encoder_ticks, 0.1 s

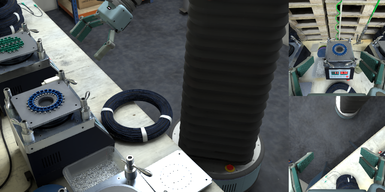R joints 70 0 45 0 -115 0, 553 -211 376, 0 0 -100, 0 100 0, 120. L joints -19 84 108 22 -59 -93, 414 585 358, 57 56 -60, 69 -72 0, 120. Torso joints 488. Camera 86 1354 852, 17 -76 -63, -98 -20 -1
2842,2047,2563,2048,738,2048,120,1834,3006,3276,2304,1380,988,120,488

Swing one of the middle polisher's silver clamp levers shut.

2845,2046,2557,2047,742,2049,120,1984,2840,3189,2322,1349,754,80,487
